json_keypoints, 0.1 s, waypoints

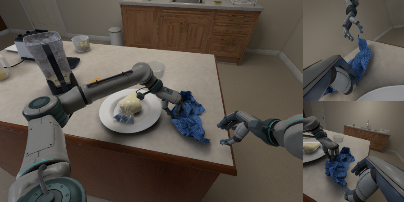R 502 43 997, -18 44 -88, 91 42 2, 48, tips 15 15 122, 21 78 123, 4 79 123, -12 81 120, -28 82 106. L 535 237 923, 0 -23 -97, -37 90 -21, 0, tips 16 -43 119, 21 -57 122, 4 -57 123, -13 -52 120, -28 -54 107. Camera 116 48 1419, 59 44 -68, 59 -81 0
{"right": {"points": [523.3, -9.9, 1102.3, 470.6, 28.4, 995.9, 532.6, 56.9, 997.4], "thumb": [15.5, 15.3, 121.6], "index": [20.6, 77.8, 122.8], "middle": [3.8, 79.2, 122.7], "ring": [-12.4, 81.0, 119.5], "little": [-27.6, 82.1, 106.3]}, "left": {"points": [536.0, 264.7, 1040.2, 531.7, 246.2, 921.3, 539.1, 228.2, 925.6], "thumb": [15.5, -42.8, 119.5], "index": [20.7, -56.8, 121.6], "middle": [4.4, -56.6, 122.8], "ring": [-12.8, -52.0, 119.8], "little": [-27.8, -53.9, 107.0]}}

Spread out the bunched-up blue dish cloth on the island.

{"right": {"points": [513.1, -12.2, 1094.3, 463.2, 37.3, 991.0, 530.4, 55.4, 990.6], "thumb": [15.4, 15.2, 122.1], "index": [20.6, 80.0, 122.8], "middle": [3.8, 79.9, 122.7], "ring": [-12.4, 81.1, 119.6], "little": [-27.5, 82.1, 106.8]}, "left": {"points": [536.8, 264.9, 1034.3, 530.8, 248.5, 915.0, 539.3, 227.6, 919.7], "thumb": [14.7, -38.6, 121.4], "index": [21.7, -56.2, 121.4], "middle": [4.4, -56.3, 122.9], "ring": [-12.8, -52.3, 119.8], "little": [-27.8, -53.8, 107.3]}}
